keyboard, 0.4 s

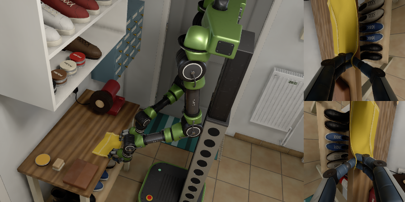R -38 1348 1189, -72 69 8, -68 -73 7, 0, tips 0 -3 145, 12 8 147, -12 8 147. L -87 1349 1041, -62 69 36, 59 72 -36, 0, tips 0 2 144, 12 -10 147, -12 -9 147. Camera 1358, 7 65 76, 99 -11 0

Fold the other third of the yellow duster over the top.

R> a3 r9 w1 l2 L> a3 r9 k1 l2
